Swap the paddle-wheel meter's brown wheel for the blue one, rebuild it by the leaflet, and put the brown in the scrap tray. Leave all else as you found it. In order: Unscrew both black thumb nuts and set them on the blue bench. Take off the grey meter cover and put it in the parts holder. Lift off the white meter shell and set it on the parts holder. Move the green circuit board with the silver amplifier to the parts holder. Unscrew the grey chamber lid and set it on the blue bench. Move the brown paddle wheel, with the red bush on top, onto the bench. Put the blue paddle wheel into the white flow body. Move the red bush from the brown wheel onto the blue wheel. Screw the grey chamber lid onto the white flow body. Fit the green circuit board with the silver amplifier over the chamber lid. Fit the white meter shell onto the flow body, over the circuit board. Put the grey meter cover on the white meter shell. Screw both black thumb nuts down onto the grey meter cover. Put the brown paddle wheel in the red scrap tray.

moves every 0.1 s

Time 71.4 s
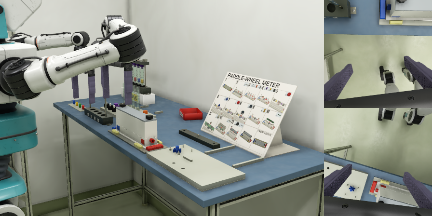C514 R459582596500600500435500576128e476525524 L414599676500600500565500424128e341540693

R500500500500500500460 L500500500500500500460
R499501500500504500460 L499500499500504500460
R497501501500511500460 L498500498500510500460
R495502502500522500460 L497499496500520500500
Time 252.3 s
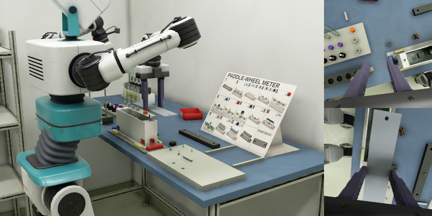C514 R489599638500600499585500552057e518520567 L447580708530594513539500408044e365542734

R467499539e486492546
R467499538
R469500536
R475502530
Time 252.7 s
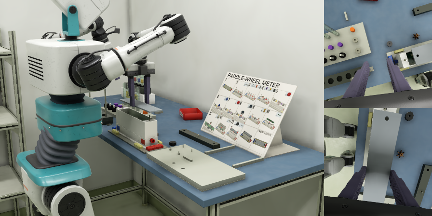C514 R475599654500600499585500552057e511518588 L446580708530594513539500408044e365542734

R481505522
R490509512
R496510504
R499507501
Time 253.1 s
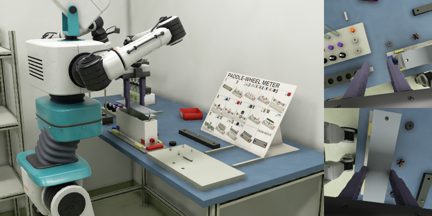C514 R471603659500600500585500552057e508520595 L447580708530594513539500408044e365542734

R500502500
hold
hold
R501501499
R501503499
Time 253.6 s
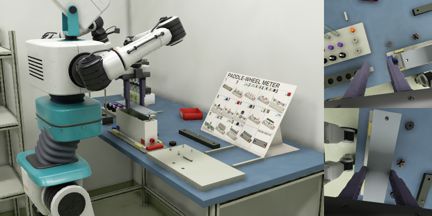C514 R471603659500600500585500552057e508520595 L446580708530594513539500408044e365542734

R500504499
R500504500
R500505500
R500505500
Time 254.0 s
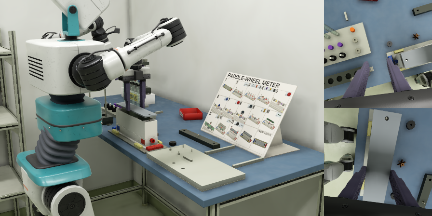C514 R471606659500600500585500552057e509521596 L446580708530594513539500408044e365542734

R500505500
R500505500
R500505500
R501504500
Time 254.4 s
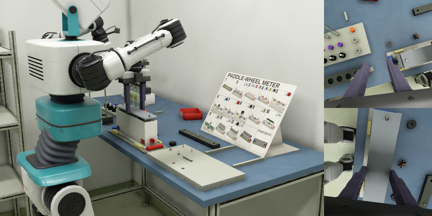C514 R471608659500600500585500552057e509522596 L446580708530594513539500408044e365542734

R500503501
hold
R499501500
hold
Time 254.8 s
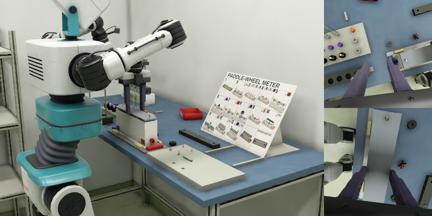C514 R471609659500600500585500552057e509523596 L446580708530594513539500408044e365542734

hold
R500500499
hold
R501500499
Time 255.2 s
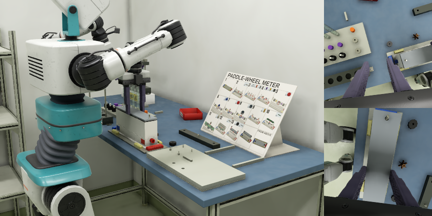C514 R471609659500600500585500552057e509523596 L446580708530594513539500408044e365542734

R501500500
R501500501
R501501501
R500503500
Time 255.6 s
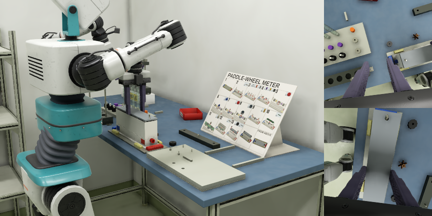C514 R471609659500600500585500552057e509523597 L446580708530594513539500408044e365542734

R500503500
hold
R500500500
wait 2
R500500500500500500517
hold
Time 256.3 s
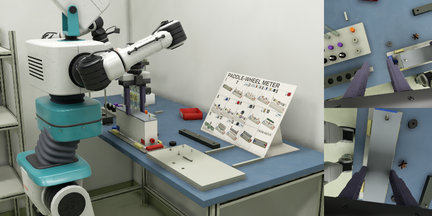C514 R471610659500600500585500552057e509523597 L446580708530594513539500408044e365542734

hold
hold
hold
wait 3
R500496500
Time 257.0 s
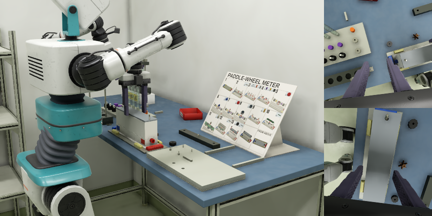C514 R471610659500600500585500552074e509523597 L446580708530594513539500408044e365542734

R500490500
R502485500500498500500
R504482499500494500500
R509485498500487500500e502494492
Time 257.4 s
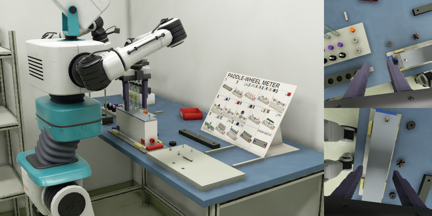C514 R472604659500600500583500556074e509521595 L446580708530594513539500408044e365542734

R517493498500478500500
R523499497500469500500 L503502501499498502504
R527501497500463500500 L508505503498496504500
R530501496500460500500 L516511505496492508500
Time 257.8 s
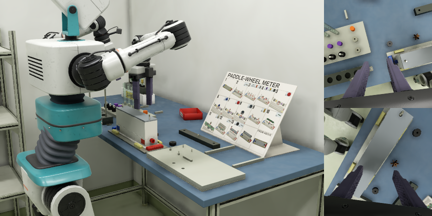C514 R482602657500600500551500586074e513524590 L448581708527595512542500409044e368542735

R531501496500459500500 L525517507493487513500
R531503495500459499500 L531525506491484514500
R531505493500459499500e508509487 L533532502491483513500
R528511488499460500500e509510483 L529537496493484509500
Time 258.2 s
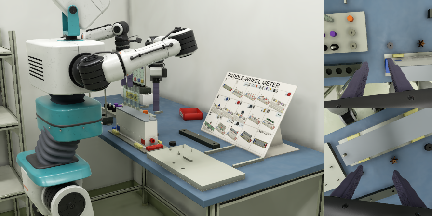C514 R495603655500600501490499600074e518529583 L461592710505600503561500421048e390543735

R527520480499461500500 L524542490497487504500
R525527474500462499474 L520545487499489501500
R524531472500465499500 L518546485500490499500e517516497
R519532476500471500500 L514545487500493499500e514516496
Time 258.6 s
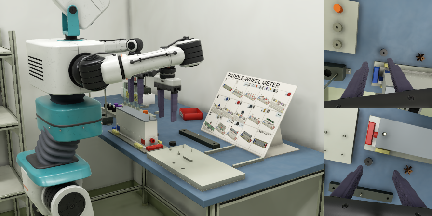C514 R507615644500600500437500578066e523537571 L470611705499600501575501434048e401549734

R513534482500479500500 L510544491500495499500e509518497
R508530490500488500500 L505537495e504516498
R503522496500495500500 L502525498e501510499
R500512499 L500514500
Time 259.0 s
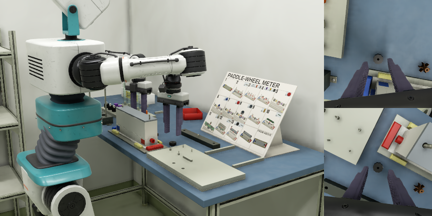C514 R511627639499600500422499563048e524544566 L473627702500600501578501437048e404556732

R500504500 L500505500
hold
hold
R500506501 L500506500
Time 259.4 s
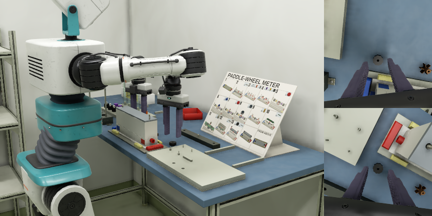C514 R511629639500600500422500563048e524544567 L473629702500600501578500437048e404557732

R500512501 L500512500
R500516501 L500516500
R500517501 L500517500
R500516500 L500516500
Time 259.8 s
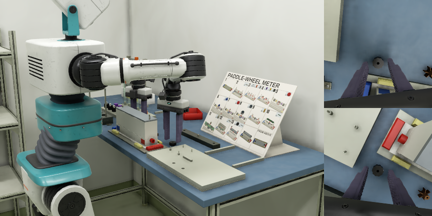C514 R511635639500600500422500563048e524548568 L473635702500600501578500437048e404560732

R500512500 L500512500
R500507500 L500506500
hold
hold
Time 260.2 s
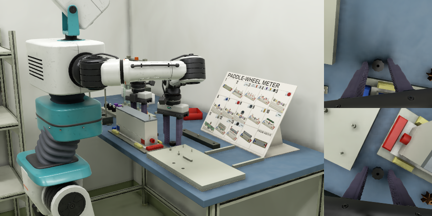C514 R511639639500600500422500563048e524550568 L473638702500600501578500437048e404561732

R500500500500500499476 L500500500499500500476
L500501500
R500500500500500500500
hold
